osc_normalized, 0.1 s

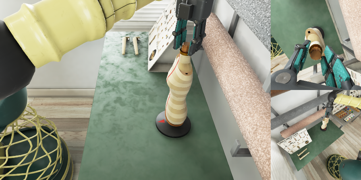R 731 -438 362, 1 1 -100, 45 -90 -1, 39. Base. Camera 373 -929 698, 28 70 -66, 93 -36 1

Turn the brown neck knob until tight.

[0.004, 0.001, 0.003, 0.000, 0.000, 0.000, 1.00, 0.000, 0.000, 0.000]
